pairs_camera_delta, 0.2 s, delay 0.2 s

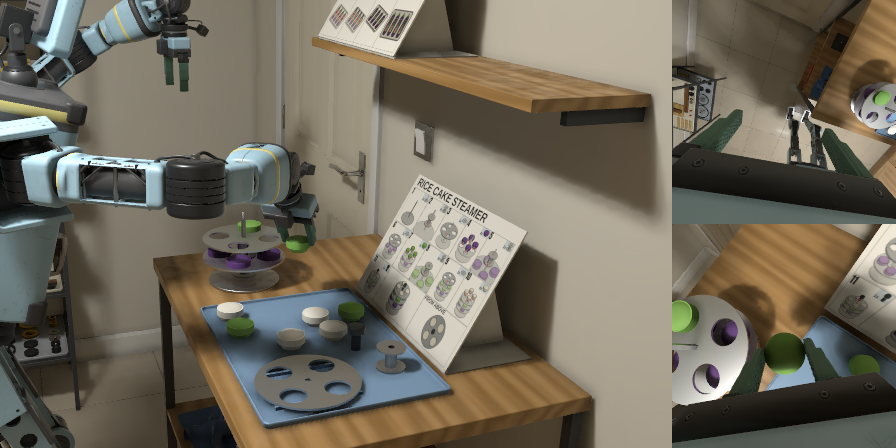R -82 29 1740, 15 68 72, 94 13 -32, 54. L -417 -368 2079, -2 95 32, 48 29 -83, 110. Base. Camera 725, 2 -95 -32

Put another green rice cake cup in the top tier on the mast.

R: position x=-91 y=-28 z=+12 rotation rx=+0.0 ry=+0.1 rz=+0.6 grip=-4 | base forward=+0 left=+0 turn_left=+0.0
